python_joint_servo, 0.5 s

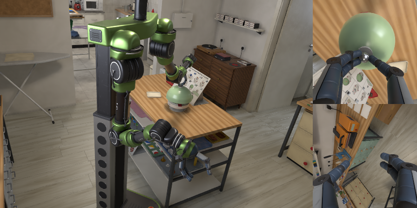R joints 27 -10 140 26 -55 154, 503 -363 384, 61 -12 -78, -79 0 -62, 72, tips 0 -45 145, 12 44 147, -12 44 147. L joints 86 40 64 -37 -111 -84, 70 819 247, 7 2 -100, -97 -23 -7, 15, tips 0 17 145, 12 -16 146, -12 -16 146. Torso joints 777. Base. Camera 578 -1159 1093, -30 83 -47, 92 38 9
right.servo_j([0.472, -0.179, 2.447, 0.456, -0.963, 2.689])
right.gripper.move(0.072)
right.move_thumb(0.000, -0.045, 0.145)
right.move_index(0.012, 0.044, 0.147)
right.move_middle(-0.012, 0.044, 0.147)
left.servo_j([1.500, 0.692, 1.110, -0.644, -1.932, -1.465])
left.gripper.move(0.015)
left.move_thumb(0.000, 0.017, 0.145)
left.move_index(0.012, -0.016, 0.146)
left.move_middle(-0.012, -0.016, 0.146)
torso.move(0.777)
base.move(0.000, 0.000, 0.000)

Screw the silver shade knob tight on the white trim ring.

right.servo_j([0.473, -0.178, 2.445, 0.457, -0.963, 2.688])
left.servo_j([1.509, 0.561, 1.339, -0.531, -1.556, -2.171])
left.gripper.move(0.000)
left.move_thumb(0.000, -0.010, 0.131)
left.move_index(0.012, 0.004, 0.137)
left.move_middle(-0.012, 0.005, 0.137)
